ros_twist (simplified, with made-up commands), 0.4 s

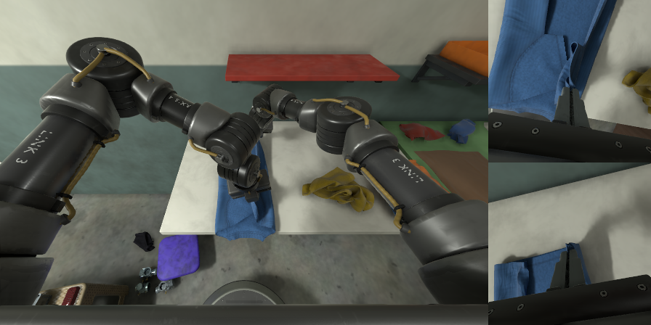R 773 -59 864, 54 3 -84, 4 -100 -1, 2. L 421 -35 902, 24 -22 -95, 13 -96 25, 3. Base. Head 0 49. Camera 129 0 1391, 66 0 -75, 0 -100 0

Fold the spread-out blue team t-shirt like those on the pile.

right_twist: {linear: {x: -0.001, y: 0.033, z: -0.020}, angular: {x: 0.00, y: 0.00, z: 0.00}}
right_gripper: {position: 0.001}
left_twist: {linear: {x: 0.000, y: 0.075, z: -0.050}, angular: {x: -0.01, y: 0.13, z: 0.11}}
left_gripper: {position: 0.001}
cmd_vel: {linear: {x: 0.000, y: 0.000}, angular: {z: 0.000}}
head: {pan: 0.00, tilt: 0.00}
